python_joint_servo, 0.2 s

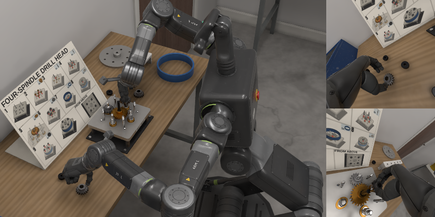R joints 128 -1 -103 95 -80 108 -29, 430 18 128, 1 0 -100, 47 -88 1, 18, tips 15 30 124, 24 62 125, 6 64 125, -10 43 56, -22 42 51. L joints 119 85 -107 115 74 -59 32, 482 394 56, 0 1 -100, -100 6 0, 40, tips 15 -20 124, 24 -74 125, 7 -74 125, -10 -40 66, -21 -39 60. Torso joints 183. Camera -45 1357 1391, 17 -71 -68, -97 -23 0
right.servo_j([2.239, -0.026, -1.791, 1.661, -1.390, 1.892, -0.509])
right.gripper.move(0.018)
right.move_thumb(0.015, 0.030, 0.124)
right.move_index(0.024, 0.062, 0.125)
right.move_middle(0.006, 0.064, 0.125)
right.move_ring(-0.010, 0.043, 0.056)
right.move_little(-0.022, 0.042, 0.051)
left.servo_j([2.074, 1.475, -1.871, 2.010, 1.285, -1.026, 0.554])
left.gripper.move(0.040)
left.move_thumb(0.015, -0.020, 0.124)
left.move_index(0.024, -0.074, 0.125)
left.move_middle(0.007, -0.074, 0.125)
left.move_ring(-0.010, -0.040, 0.066)
left.move_little(-0.021, -0.039, 0.060)
torso.move(0.183)

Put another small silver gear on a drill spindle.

right.servo_j([2.231, -0.028, -1.796, 1.668, -1.396, 1.885, -0.503])
right.gripper.move(0.004)
right.move_thumb(0.016, 0.047, 0.119)
right.move_index(0.022, 0.054, 0.123)
right.move_middle(0.006, 0.056, 0.122)
right.move_ring(-0.011, 0.043, 0.056)
right.move_little(-0.021, 0.041, 0.051)
left.move_index(0.024, -0.075, 0.125)
left.move_middle(0.006, -0.074, 0.125)
left.move_ring(-0.010, -0.040, 0.065)
left.move_little(-0.022, -0.040, 0.059)
